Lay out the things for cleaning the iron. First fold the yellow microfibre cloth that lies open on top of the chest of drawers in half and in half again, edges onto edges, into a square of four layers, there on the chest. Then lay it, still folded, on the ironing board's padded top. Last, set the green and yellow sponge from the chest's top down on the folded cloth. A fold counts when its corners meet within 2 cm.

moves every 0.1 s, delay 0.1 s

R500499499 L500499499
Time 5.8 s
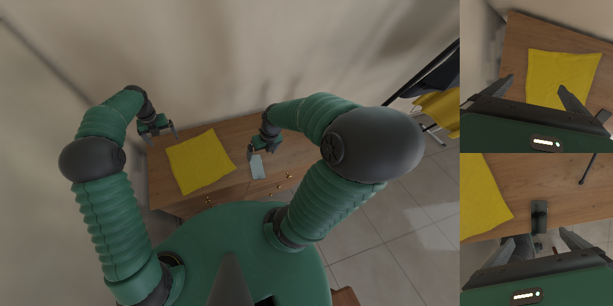C562 R533660336500600500594500534110e540541276 L418660355500600500594500534110e434565283 E480562

B501495498
B503482494
R502499500 B505467490
B507457487
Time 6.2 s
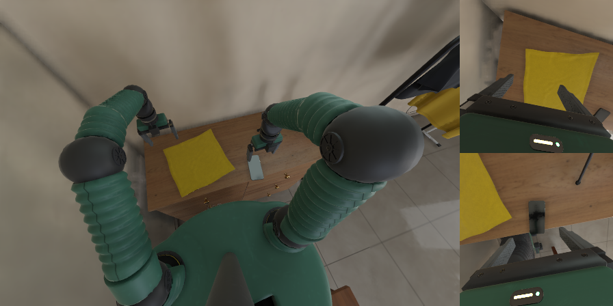C562 R535660336501600500594499534110e542541278 L420660356501600500594499534110e437566284 E480562

B508453486
B507457487
L500498498 B505470490
B503486495
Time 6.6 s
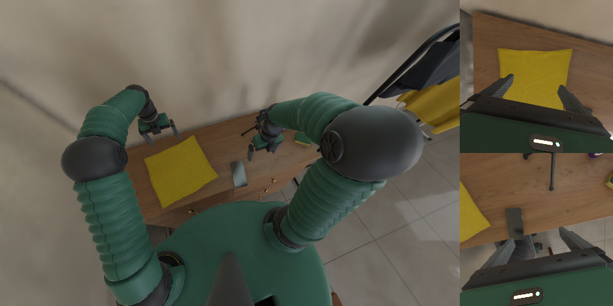C562 R533661335499600499594501534110e536541274 L418660355499600499594501533110e431566280 E480562

hold
hold
hold
hold
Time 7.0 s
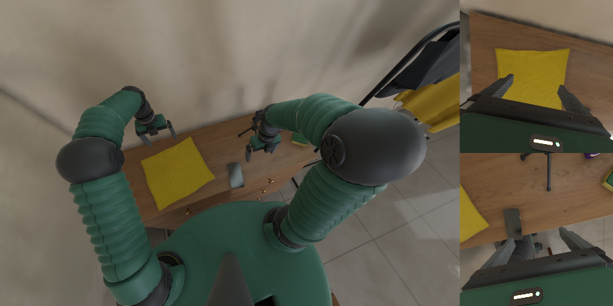C562 R531660335500600500594500534110e538540275 L416660354500600500594500534110e432565282 E480562

hold
hold
hold
hold
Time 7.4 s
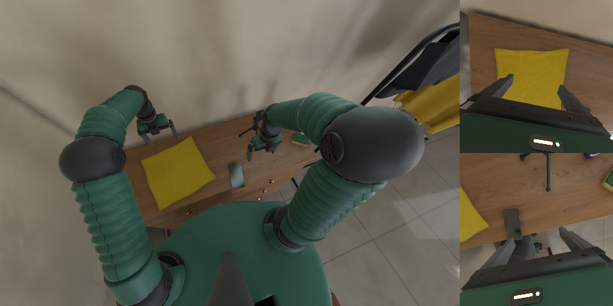C562 R533660335500600500594500534110e539541276 L418660355500600500594500533110e434566282 E480562

hold
hold
R495501498500497500492 L499501494500497500492 B500500500
R492504497500493500485 L500504489500493500485
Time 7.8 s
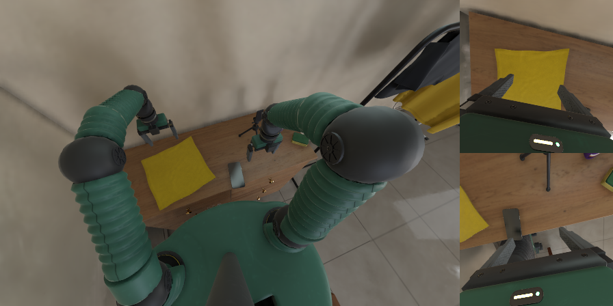C562 R533660336500600500594500534110e540541276 L418660355500600500594500534108e435566283 E480562

R487508496500488500500 L499508483500488500500
R482511495500485500495 L498510477500484500495
R479512494500482500500 L498512474500482500500
R478512494501481500496 L498513473500482500496
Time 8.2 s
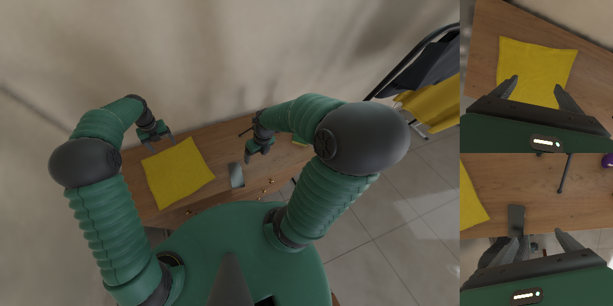C562 R527665334500600499586500551090e538541279 L418664347500600500586500551090e435562280 E480562

R478513494501481500500 L498513473500482500500
R478513494500481500496 L498513473500481500496
R478513494500482501500 L498513473500481500500
R478513495500482501496 L498513473500482500496
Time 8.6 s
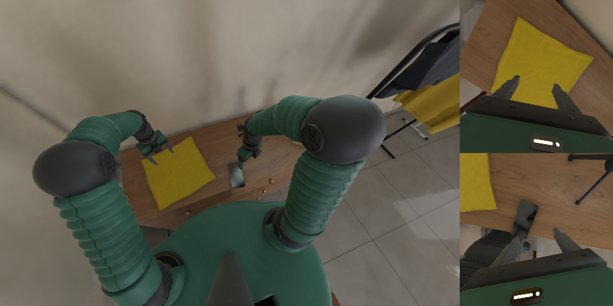C562 R517671332501600500568500573082e535543284 L417671336500600500568500573082e437558275 E480562

R478513494500481500500 L499513473500482500500
R478512494500481500496 L498513473500481500496
R478512494501482500500 L498513473500481500500
R478513494501481501496 L498513473500481500496
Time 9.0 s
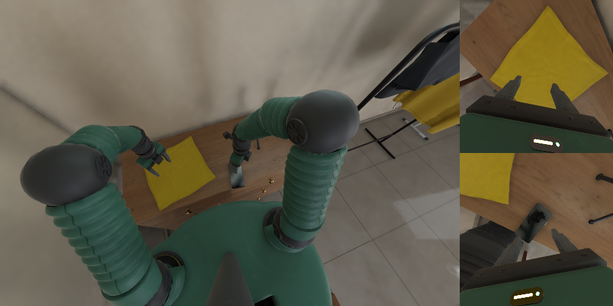C562 R508677330501600500545500589074e532545289 L416677325500600500545500589074e438555272 E480562

R478513494500481501500 L498513473500482500500
R478513495500482500496 L498513473500482500496
R479513495500482500500 L499513474500481500500
R478513495500481500496 L498513474499481500496
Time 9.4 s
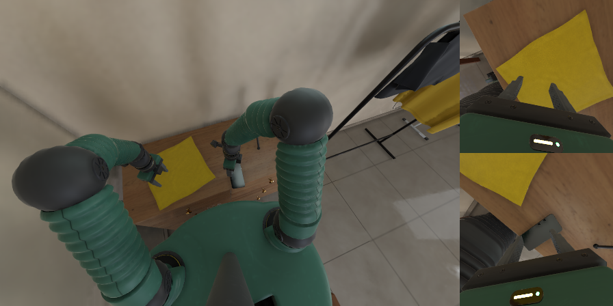C562 R500683328501600500522500597066e527549295 L416682316500600501522499597066e438554271 E480562

R478513494500481501500 L499513473499482500500
R478513494501482501496 L499513473500482500496
R479513494501482500500 L498513473500481500500
R479512495500481500495 L498513473500481500495
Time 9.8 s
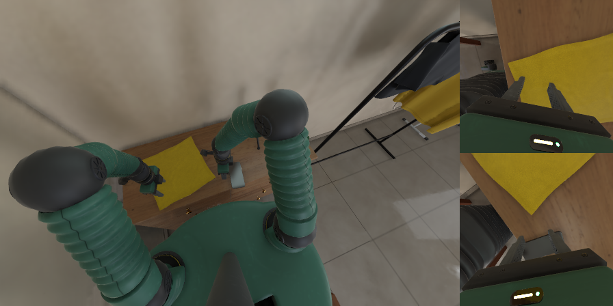C562 R489690326500600500491500600058e521554299 L415690303500600500491500600058e438554270 E480562

R479512495500481500500 L499513473500482500500
R478513495500481501493 L499513473500482500493
R479513494500482501500 L499512474500482500500
R481512495500483500492 L499512475500483500492
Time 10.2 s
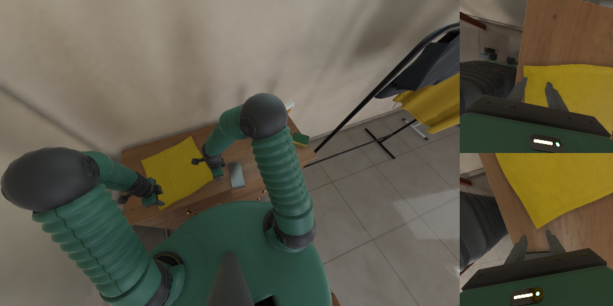C562 R480696324501600500464501593046e514559304 L414696292500600500464500593046e434554270 E480562

R485509496501487500500 L499509480500486500500
R490505497501491501500 L500505487500491500500
R496502498 L501502493500496500500
hold
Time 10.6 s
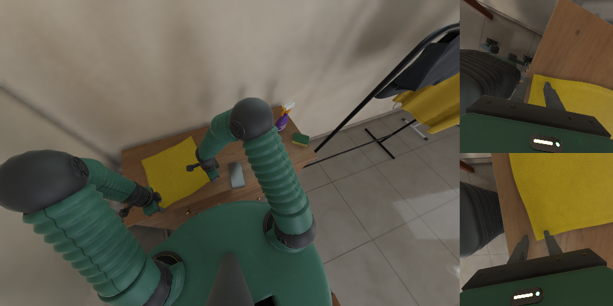C562 R474700323501600500448500585038e510563306 L414700285500600500448500585038e429556270 E480562

R501498500500500500500
R501498499 L501498500
hold
hold
hold
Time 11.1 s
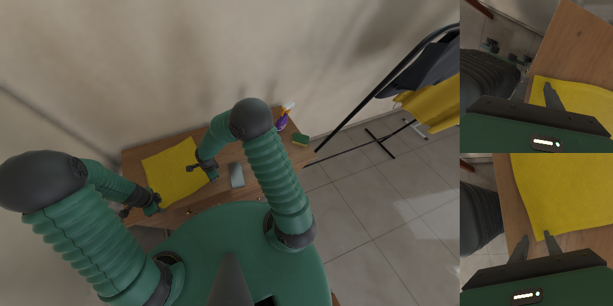C562 R474700323501600500448500585038e509564306 L413700285500600500448500585038e428556270 E480562

R502498500 L502498500
R502497500 L502497500
hold
hold
L501499499
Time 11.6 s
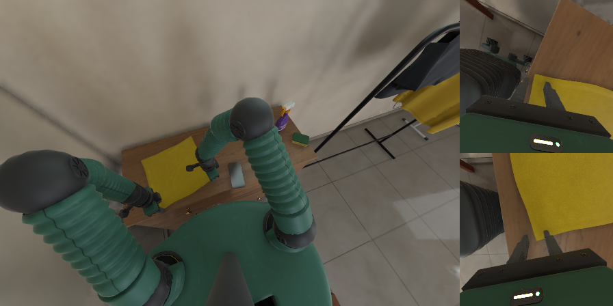C562 R474699323500600500448500585038e510563306 L414699285500600500448500585038e429556270 E480562

R501499499
R502501499 L501500499500499500497
R503504499 L500503498500499500497
R504506499 L500506498
R504506499500500501500 L500506498500500501500
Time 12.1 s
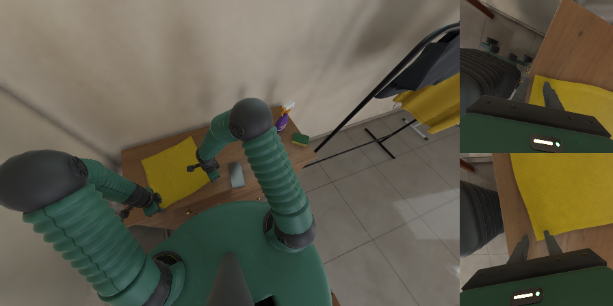C562 R474701323501600500448500585038e509564306 L414701285501600500447500585035e428556271 E480562

R503505499 L500505498
R502503500 L501502499
R501501500 L501501499
R501501499 L501501499
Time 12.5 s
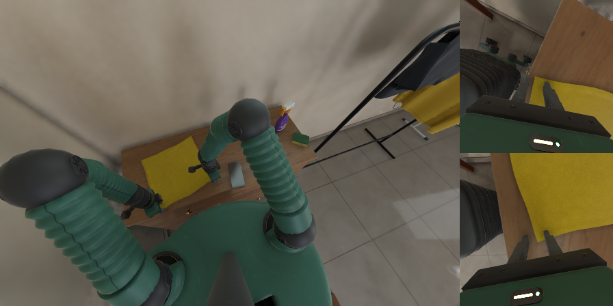C562 R475703323500600500448500585038e508565307 L413703284500600500447500585035e426558272 E480562

hold
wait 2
L501499499
R501500500 L501500499
L501501500
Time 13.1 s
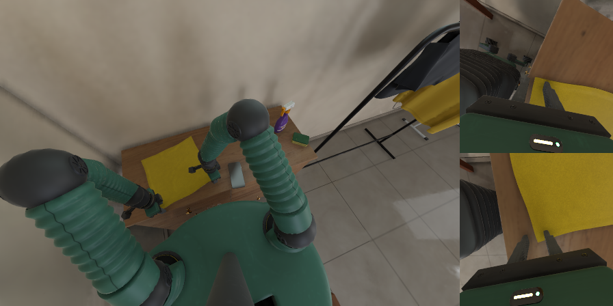C562 R475704323500600500448500585038e508566307 L413704284500600500447500585035e425559272 E480562

R501500499 L501501500
R501500499
L501499499
hold
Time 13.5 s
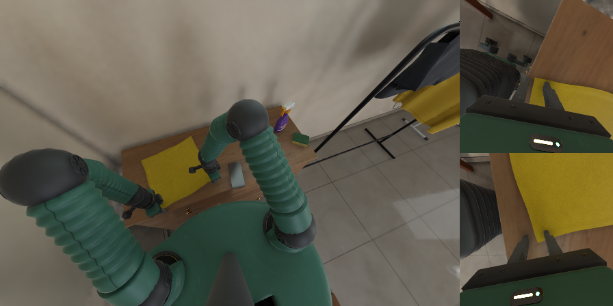C562 R475704323500600500448500585038e508566307 L413704284500600500447500585035e425559273 E480562

hold
L501499499
R501500499 L501500499
R501501499 L501501499
R501501499 L501501500
hold
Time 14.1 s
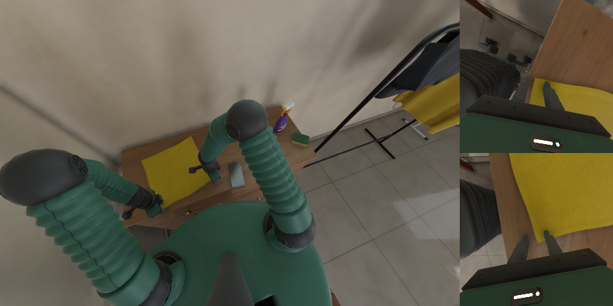C562 R475705323500600500448500585038e507566307 L413705284500600500447500585035e424560273 E480562

R501500499 L501500499
hold
hold
hold
R501500500
R501501500 L501501499
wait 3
R501501500500500500492 L501501500499500499492
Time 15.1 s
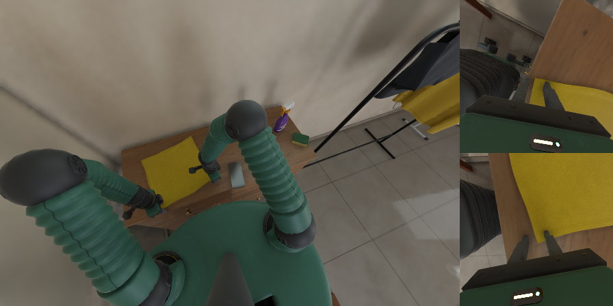C562 R475705323500600500448499585038e507567308 L413705285499600501447499585035e424560273 E480562

R500501501 L500501501
R499500502499500499487 L500501502499500500488
R499500503 L499501502
R499501503500500500492 L499501502500500500492
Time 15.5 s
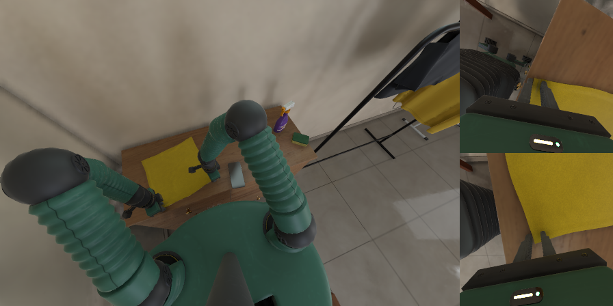C562 R474705324500600500448500585022e507567308 L413705285499600500447500585021e424560274 E480562

R498501504 L498501504
R498501504500500500494 L499501503500500499495
R498501505 L498501504
R499501504499500500495 L498501503499500500495
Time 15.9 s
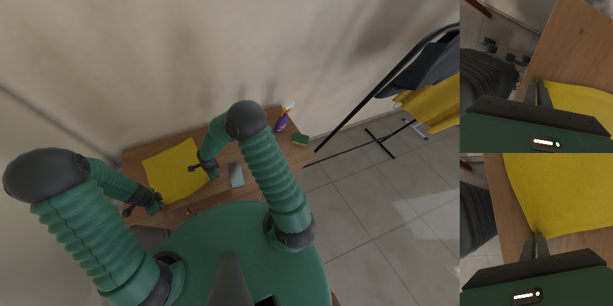C562 R473705325500600501447499585007e507568309 L412705287500600501447499585007e424561275 E480562

R499501504 L498501503
hold
R500501502
R500501501
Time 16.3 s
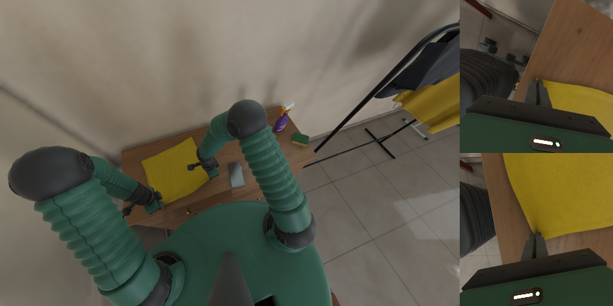C562 R473705326500600500447500585003e507569310 L411705288500600500447500585004e425561275 E480562

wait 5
R504499494499500499500 L504498494499500499500
R509496486497500498500 L508495487497500498500
R513491479496501497500 L512491480496501497500
R515487477495501497500 L514488476495501497500
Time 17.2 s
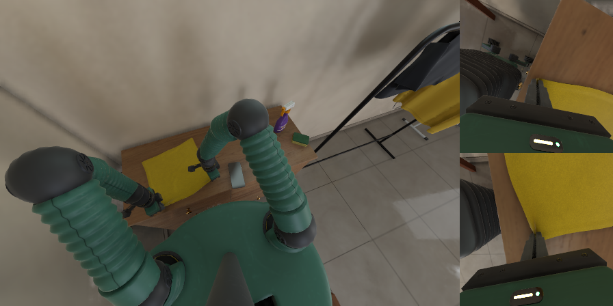C562 R475704322502600497448503585003e509567309 L414704284502600497447503585004e426560274 E480562

R514487480495500497500 L513487479496500497500
R511488485496500498500 L511488485496500498500
R507488489497500498500 L508487489497500499500
R505485493 L505485493497500499500
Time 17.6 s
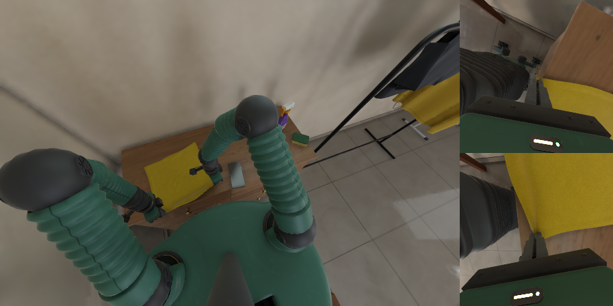C562 R480699315505600492448510585003e512563307 L418699276505600492448510585004e430556271 E480562

R500478501 L499478501
R494470510 L493471510500500500500
R488467521501500500500 L488467520501500501500
R482467530502500501500 L483466529501500501500
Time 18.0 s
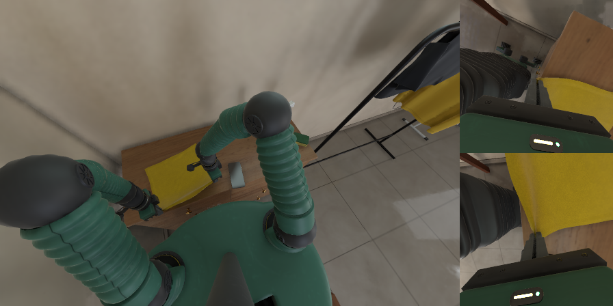C562 R478689317506599491448511585003e516559304 L417689278506599492448510585004e437550265 E480562

R478471536 L478470536501500501500
R476476539501500501500 L476476539501500501500
R475484542502500501500 L475484542502500501500
R475490543503500501500 L474490543502500502500
